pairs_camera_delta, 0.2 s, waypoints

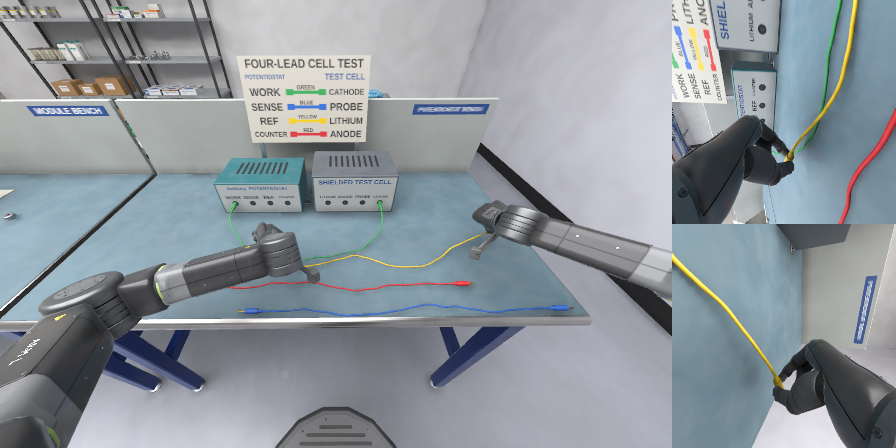R 467 16 668, 67 36 65, -33 -64 69, 2, tips 16 34 124, 16 57 125, 7 45 63, -10 42 56, -22 42 51. L -212 78 620, -70 43 57, -17 68 -72, 0, tips 14 -37 125, 16 -59 126, 6 -45 63, -10 -43 56, -22 -42 51. Base. Head 0 40. Camera 522, 0 -73 -68

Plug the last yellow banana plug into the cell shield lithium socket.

R: position x=-29 y=-12 z=-7 rotation rx=-0.1 ry=-4.4 rz=-4.1 grip=-2 thumb thumb_x=+1 thumb_y=+8 thumb_z=-3 index index_x=+1 index_y=-8 index_z=-3 middle middle_x=+0 middle_y=+0 middle_z=+0 ring ring_x=+0 ring_y=+2 ring_z=-1 little little_x=+1 little_y=-1 little_z=+0 | L: position x=+0 y=-8 z=-2 rotation rx=-0.1 ry=+3.6 rz=+2.7 grip=-1 thumb thumb_x=+2 thumb_y=-12 thumb_z=-4 index index_x=+2 index_y=+14 index_z=-4 middle middle_x=+0 middle_y=+0 middle_z=+0 ring ring_x=+0 ring_y=+0 ring_z=+0 little little_x=+1 little_y=+1 little_z=+1 | base forward=+0 left=+0 turn_left=+0.0 | head pan=+0.3 tilt=-0.1
